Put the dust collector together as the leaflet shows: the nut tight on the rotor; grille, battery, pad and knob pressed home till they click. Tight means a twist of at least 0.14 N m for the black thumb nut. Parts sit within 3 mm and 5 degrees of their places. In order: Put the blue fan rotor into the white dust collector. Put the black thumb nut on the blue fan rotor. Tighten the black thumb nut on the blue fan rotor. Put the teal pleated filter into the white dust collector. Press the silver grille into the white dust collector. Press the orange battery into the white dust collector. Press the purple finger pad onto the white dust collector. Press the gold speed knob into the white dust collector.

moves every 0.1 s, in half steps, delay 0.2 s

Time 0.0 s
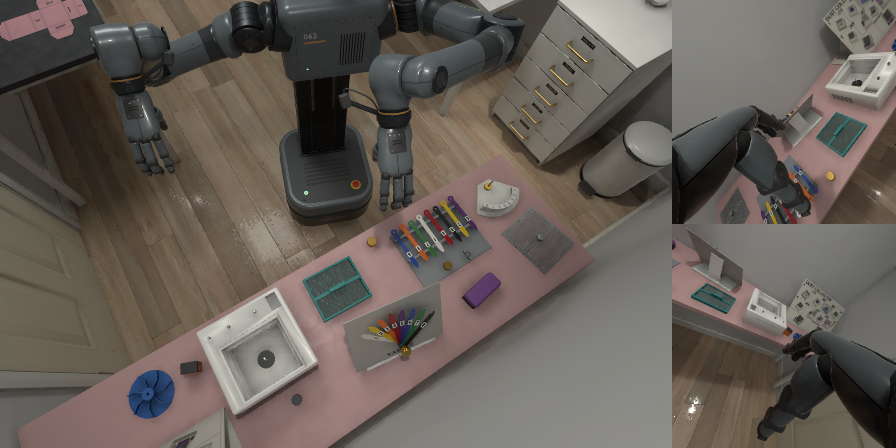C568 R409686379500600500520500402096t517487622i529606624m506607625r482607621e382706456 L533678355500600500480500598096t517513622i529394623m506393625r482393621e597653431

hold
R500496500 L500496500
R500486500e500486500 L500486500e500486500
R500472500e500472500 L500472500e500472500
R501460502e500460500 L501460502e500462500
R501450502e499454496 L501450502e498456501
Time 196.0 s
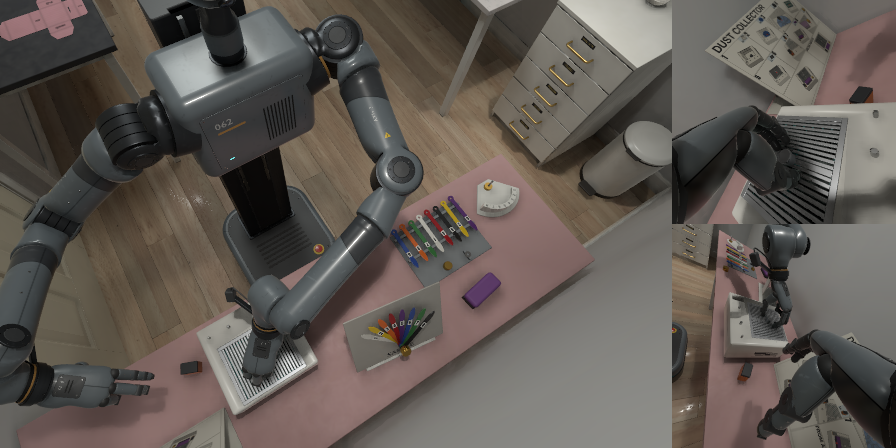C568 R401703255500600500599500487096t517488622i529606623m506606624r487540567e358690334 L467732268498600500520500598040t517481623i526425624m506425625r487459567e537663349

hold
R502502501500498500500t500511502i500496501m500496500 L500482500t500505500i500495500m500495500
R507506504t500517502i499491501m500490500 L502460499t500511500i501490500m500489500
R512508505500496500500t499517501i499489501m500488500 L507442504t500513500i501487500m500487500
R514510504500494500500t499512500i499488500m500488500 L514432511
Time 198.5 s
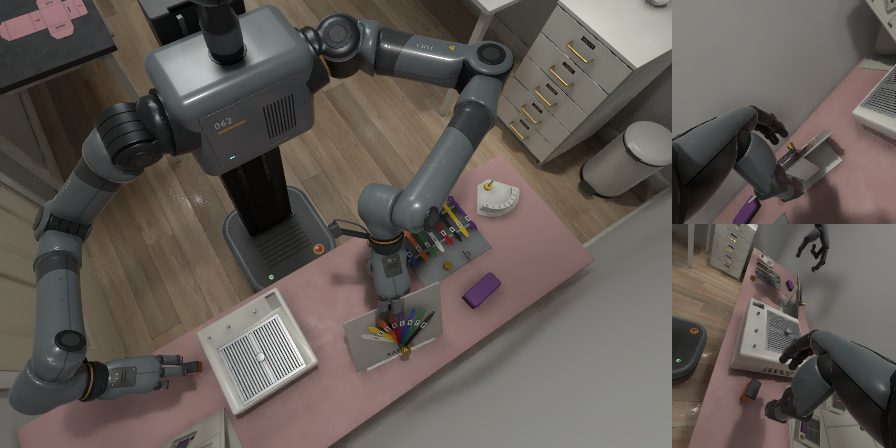C568 R416716260499600500599501511061t517508624i527585625m506585625r487540567e361693332 L536697302499600500466500594067t516495623i527411624m506411625r487459567e579639397

R510514505500494500500 L584496532500482500500
R509514504500494500500 L584494532499482498500
R507514502 L584496530499484498500
R505514503 L583500526500484500500
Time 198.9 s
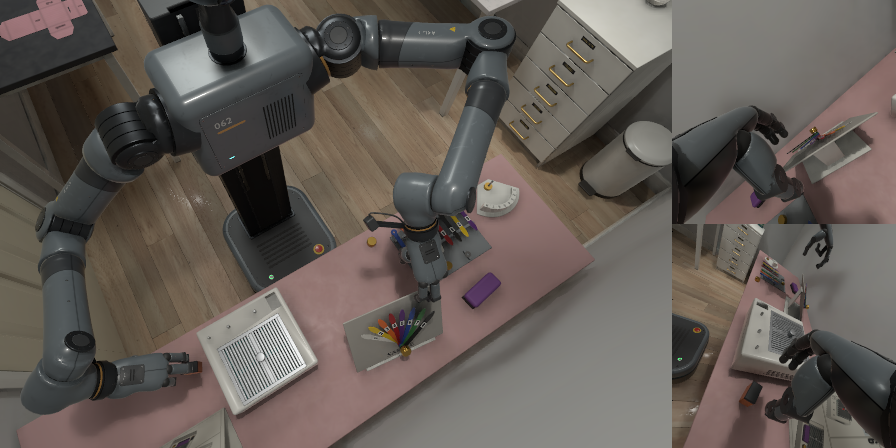C568 R418718261500600500599500516061t517508624i527585625m506585625r487540567e362694332 L554696308500600500454500589067t516495623i527411624m506411625r487459567e581637410

R505516503 L584502523500484500500
R505516503 L585504519500484500500
R504516501 L586506515502486499500
R504518501 L584510511502492499500
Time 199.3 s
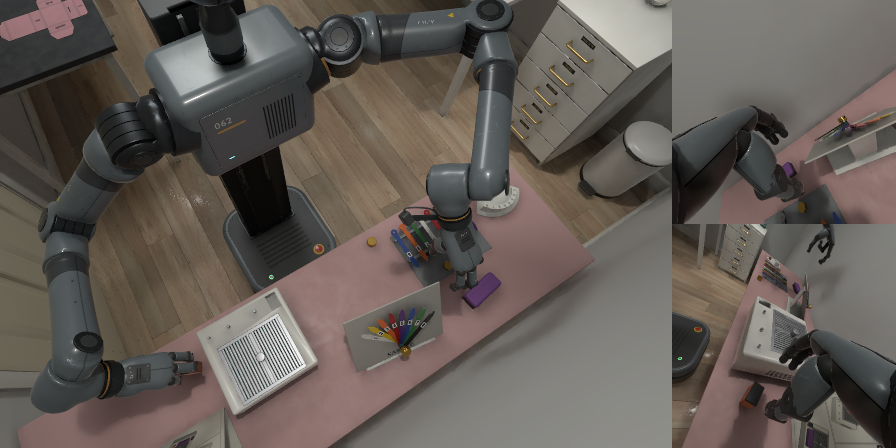C568 R420722262500600500599500516061t517508624i527585625m506585625r487540567e363694333 L572696313500600500444500583067t516495623i527411624m506411625r487459567e580635419

R504518501 L585514506500494500500
R502516501 L587518506500492500500
R502516501 L585520504500492500500
R500518500 L580526502499492498500
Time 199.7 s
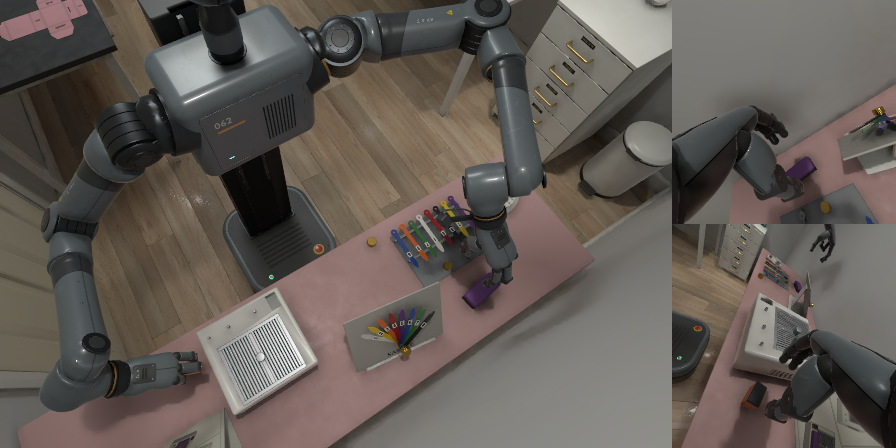C568 R420726262500600500599500516061t517508624i527585625m506585625r487540567e363695334 L591699315499600501439499579067t516495623i527411624m506411625r487459567e580637422

R500518500 L568534497498494499500
R500518500 L557546494498496501500
R500518500 L542562494
R502518499 L526576495499498498500
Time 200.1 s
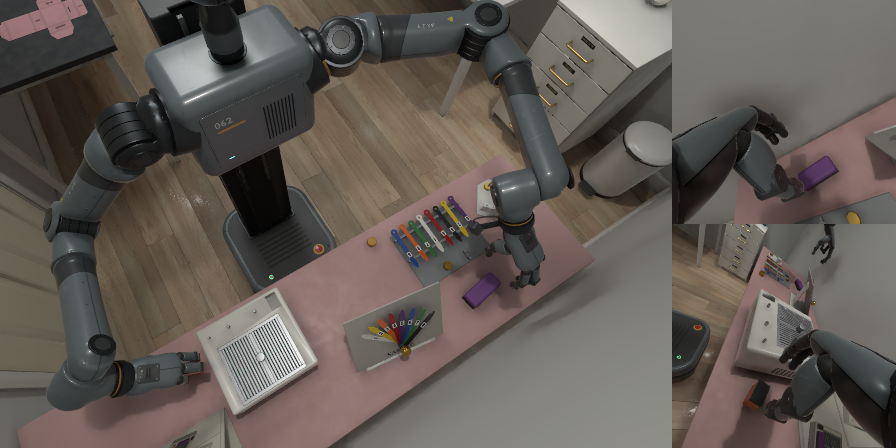C568 R421729262500600500599500516061t517508624i527585625m506585625r487540567e364696335 L606706315499600500436499577067t516495623i527411624m506411625r487459567e581641420

R502516501 L513576494
R501514502 L507566496
R498510501 L505546496
R498506501 L504532499
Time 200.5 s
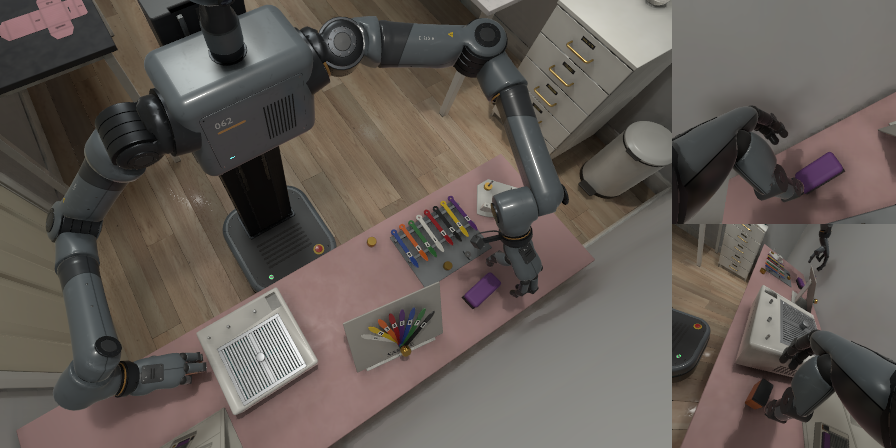C568 R421733262500600500599500516061t517508624i527585625m506585625r487540567e364697335 L610722313500600500435500576067t516495623i527411624m506411625r487459567e581647415

R498504501 L502516499
L500508500
hold
hold
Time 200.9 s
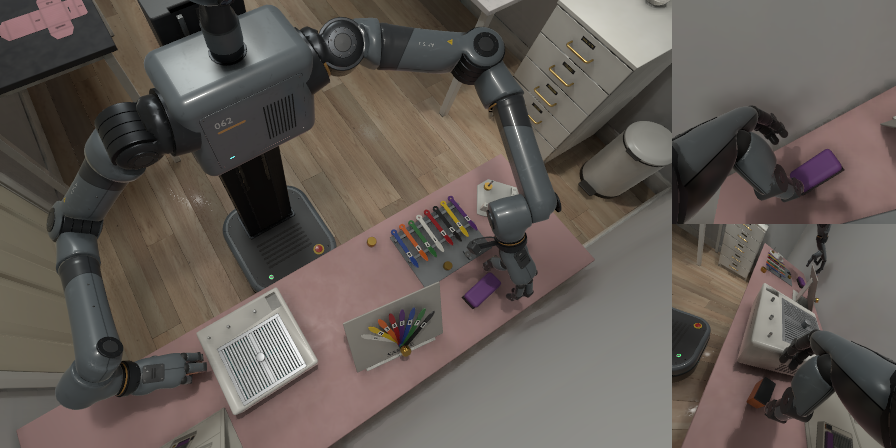C568 R421734262500600499599500516061t517508624i527585625m506585625r487540567e364697335 L611726313500600500435500576067t516495623i527411624m506411625r487459567e581650414

hold
R500504500t500505500i500495500m500495500
R500512500
R500518500t500505500i500495500m500495500
R500522500t500504500i500495500m500495500
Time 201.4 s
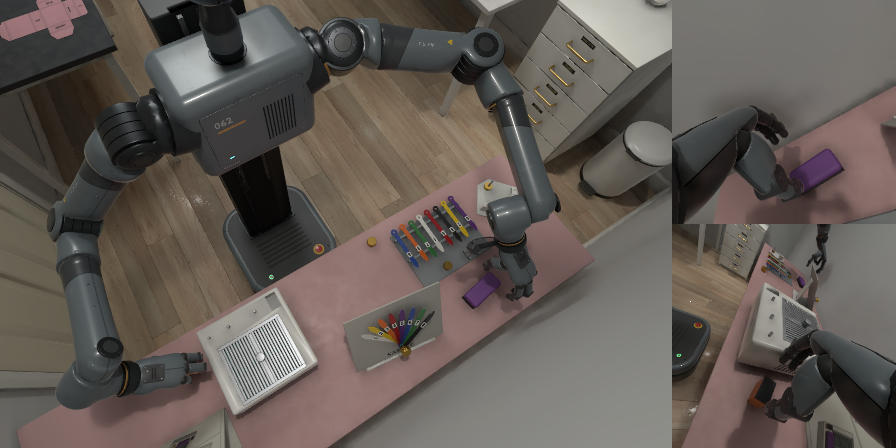C568 R421735262500600499599500516054t517511624i527582625m506582625r487540567e364697336 L611727313500600500435500576067t516495623i527411624m506411625r487459567e581650414

R502522499t500504500
R502520499t500499500i500499500m500499500
R500514500501498502500t500507499i500496499m500496499r500500499
R498510501t500501500i500499500m500499500r500500501
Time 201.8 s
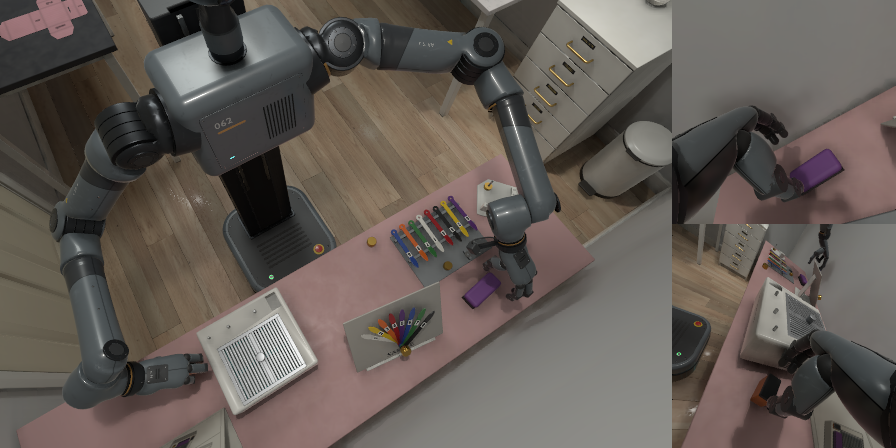C568 R421740262500600500599500516046t517515624i526577625m506577625r487540567e365698336 L611727313500600500435500576067t516495623i527411624m506411625r487459567e581650414

R498504501500500500500t500506500i500497500m500497500r500500499
Rt500499500i500501500m500501500r500500501
R500500500i500501500m500501500
Rt500498500
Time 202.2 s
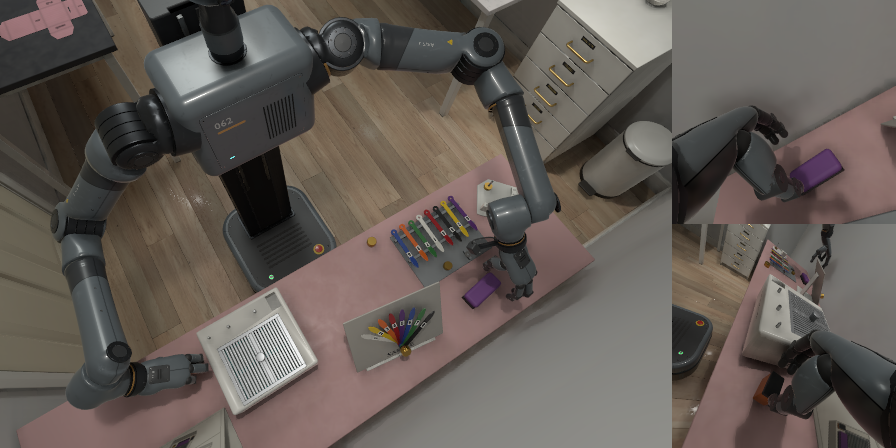C568 R421741262500600500599500517040t517519623i526575624m506575624r487540567e365698336 L611727313500600500435500576067t516495623i527411624m506411625r487459567e581650414

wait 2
R500502500
R498506501
R498508501
R498510501
R500510500
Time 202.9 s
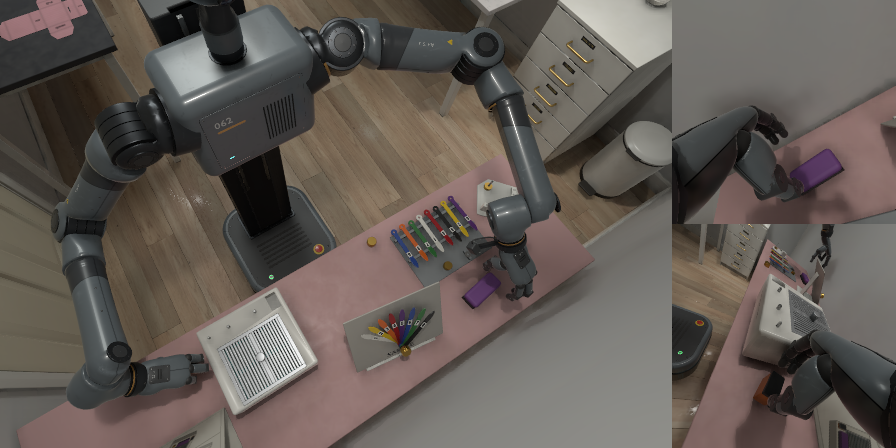C568 R420742262500600500599500517043t517517623i526576625m506576624r487540567e365699336 L611727313500600500435500576067t516495623i527411624m506411625r487459567e581650414

R500510500
R500510500
R500510500
R500510500
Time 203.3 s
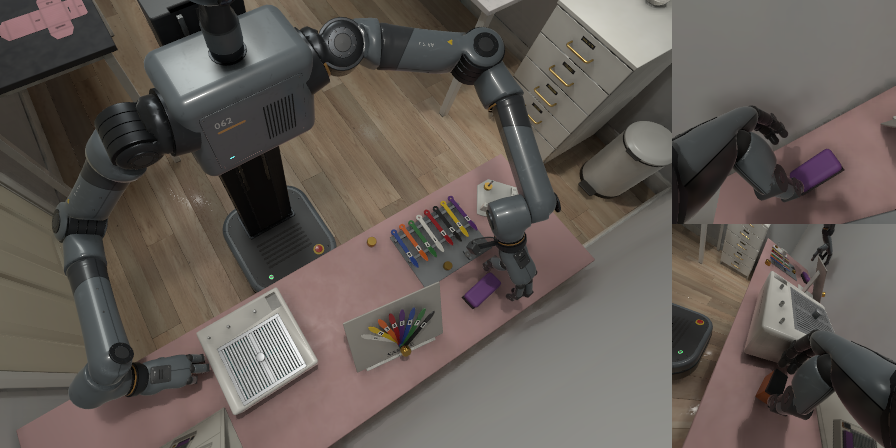C568 R420744262500600500599500517043t517517623i526576625m506576624r487540567e366699336 L611727313500600500435500576067t516495623i527411624m506411625r487459567e581650414

R500510500
R500512500
R500512500
R500508500
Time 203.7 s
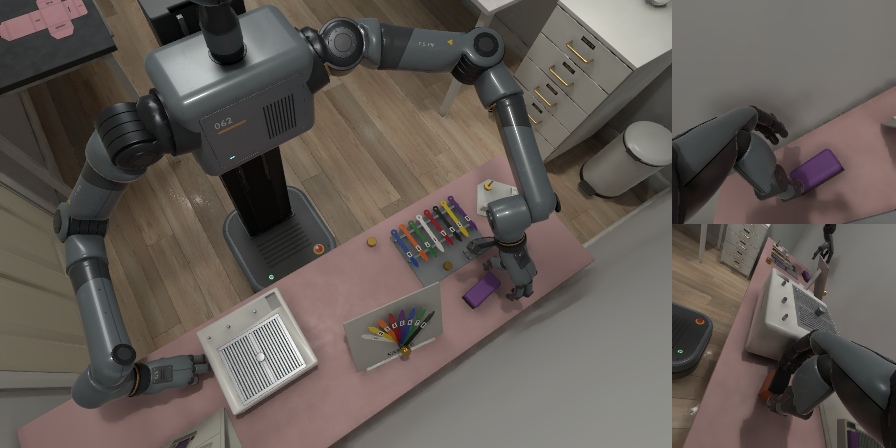C568 R420747262500600500599500517043t517517623i526576625m506576624r487540567e366700336 L611727313500600500435500576067t516495623i527411624m506411625r487459567e581650414

hold
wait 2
Rt500505500i500495500m500495500
hold
Rt500505500m500495500
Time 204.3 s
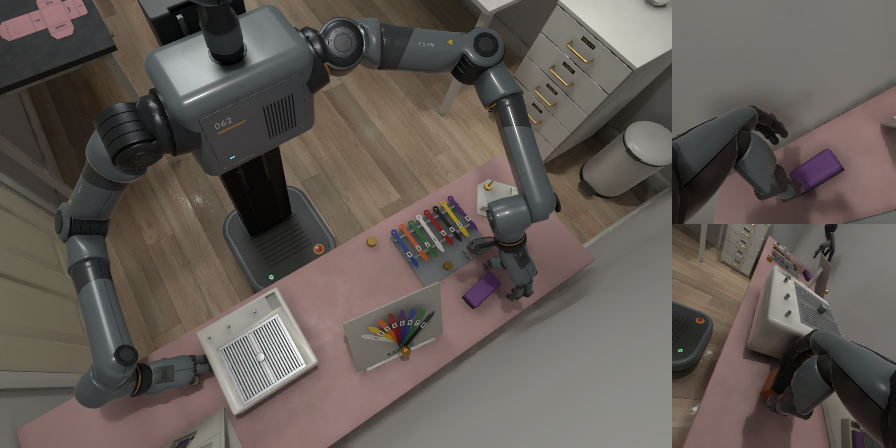C568 R420748262500600500599500517043t517517623i526576625m506576624r487540567e366700337 L611727313500600500435500576067t516495623i527411624m506411625r487459567e581650414

Ri500499500m500499500r500500499
Rt501513498i500495499m500495498r500500497
Rt502521495i499490498m500491497
Rt502523494i499489498m500489497r500500497
Rt502524494i499487498m500488497r500500497
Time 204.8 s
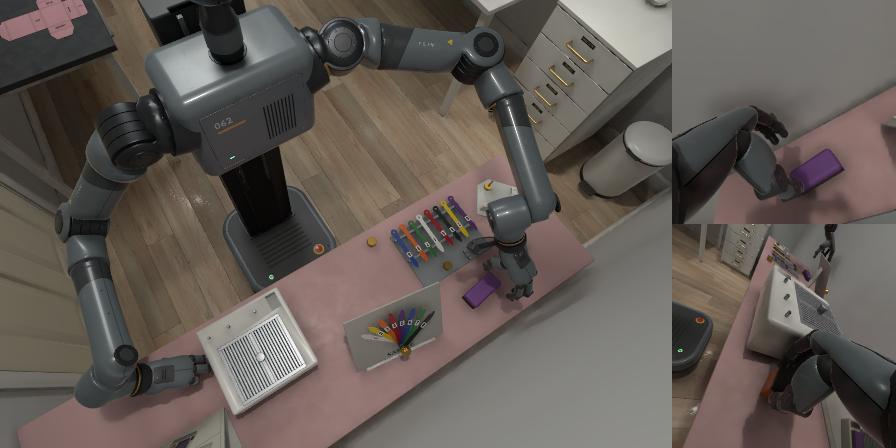C568 R420748262500600500599500517035t517521623i526573625m506573624r487540565e366700337 L611727313500600500435500576067t516495623i527411624m506411625r487459567e581650414

Rt502523494i499487497m500488496r500500497
Rr500500497
Rr500500497
hold
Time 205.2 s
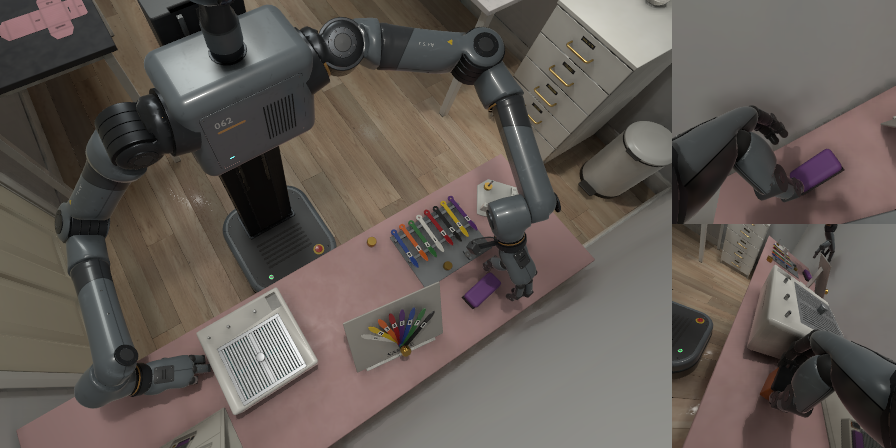C568 R420748262500600500599500517034t516521623i526572625m506572624r487540561e366700337 L611727313500600500435500576067t516495623i527411624m506411625r487459567e581650414

Rr500501497
hold
hold
Rr500501499
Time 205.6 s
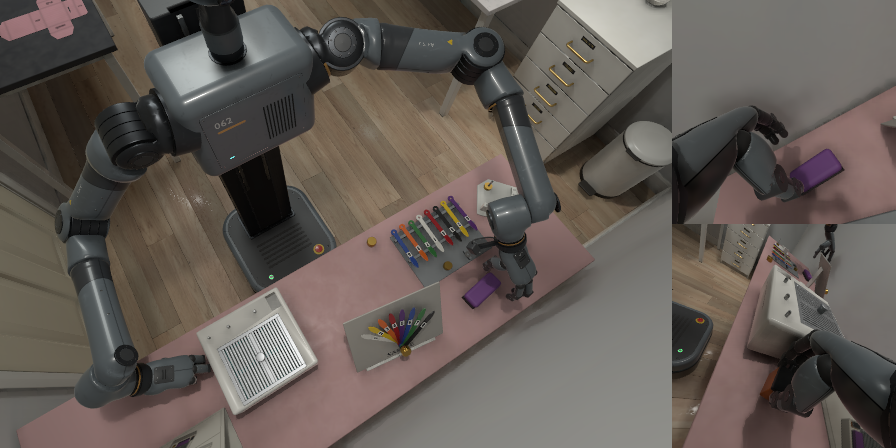C568 R420748262500600500599500517034t516521623i526572625m506572624r487541558e366700337 L611727313500600500435500576067t516495623i527411624m506411625r487459567e581650414

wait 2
R500494500 L500496500e501490496
R500482500e500490500 L500484500e501478498
R500466500e500472500 L500464500e500466500
R500452500e500458500 L500450500e501458502
